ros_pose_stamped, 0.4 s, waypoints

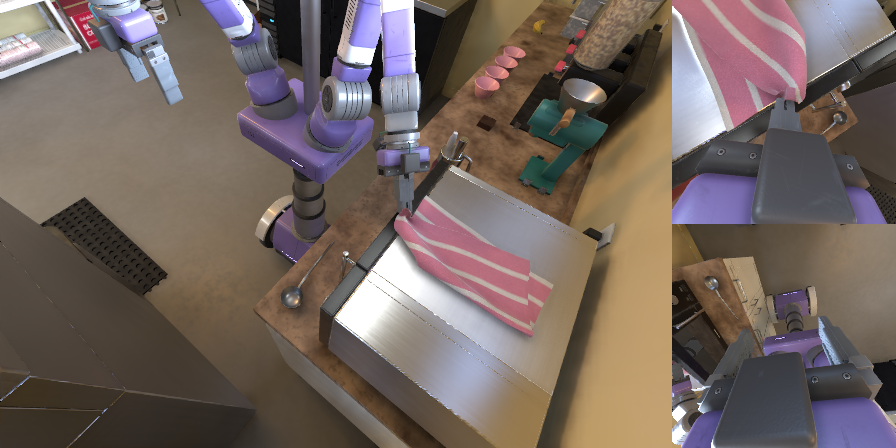R 428 13 482, -1 1 -100, -2 -100 -1, 94. L 242 486 316, 43 51 -75, 77 -64 0, 2. Camera 648 575 825, -46 -29 -84, -61 79 6
right_pose: {position: {x: 0.4277, y: 0.0126, z: 0.4817}, orientation: {x: -1.000, y: 0.008, z: 0.003, w: 0.004}}
right_gripper: {position: 0.0940}
left_pose: {position: {x: 0.2419, y: 0.4857, z: 0.3157}, orientation: {x: -0.847, y: -0.397, z: -0.321, w: 0.149}}
left_gripper: {position: 0.0018}

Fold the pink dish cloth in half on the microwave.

right_pose: {position: {x: 0.3960, y: 0.0893, z: 0.4629}, orientation: {x: -0.988, y: 0.120, z: 0.073, w: 0.061}}
right_gripper: {position: 0.0540}
left_pose: {position: {x: 0.2392, y: 0.4828, z: 0.3185}, orientation: {x: -0.847, y: -0.397, z: -0.321, w: 0.149}}
left_gripper: {position: 0.0209}
